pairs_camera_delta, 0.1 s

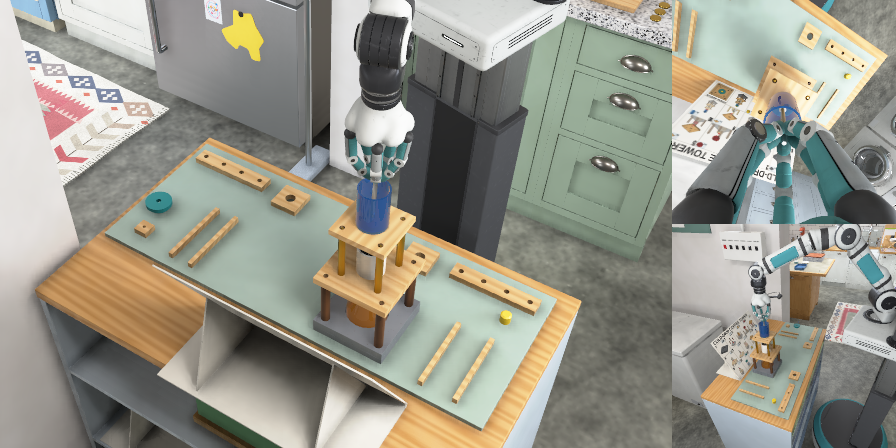R 66 -86 1404, -1 68 73, 51 63 -58, 3, tips 0 -10 147, 9 -3 148, 5 8 148, -6 8 146, -9 -3 146. Base. Camera 1333, 2 -70 -71

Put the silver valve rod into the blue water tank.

position x=+0 y=+4 z=+2 grip=-3 thumb thumb_x=+0 thumb_y=+8 thumb_z=-4 index index_x=-8 index_y=+2 index_z=-4 middle middle_x=-8 middle_y=-9 middle_z=-6 ring ring_x=+7 ring_y=-10 ring_z=-7 little little_x=+12 little_y=+4 little_z=-7 | base forward=+0 left=+0 turn_left=+0.0
